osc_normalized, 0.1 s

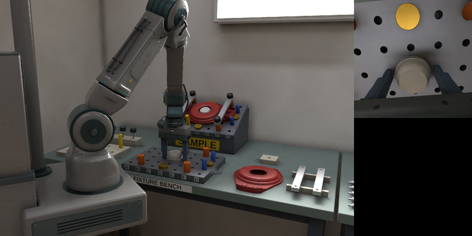R 404 188 34, 0 0 -100, -62 79 0, 73. Base. Camera -140 -925 455, 44 87 -22, 90 -45 0

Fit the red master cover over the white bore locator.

[0.000, 0.000, 0.045, 0.000, 0.000, 0.000, -0.33, 0.000, 0.000, 0.000]
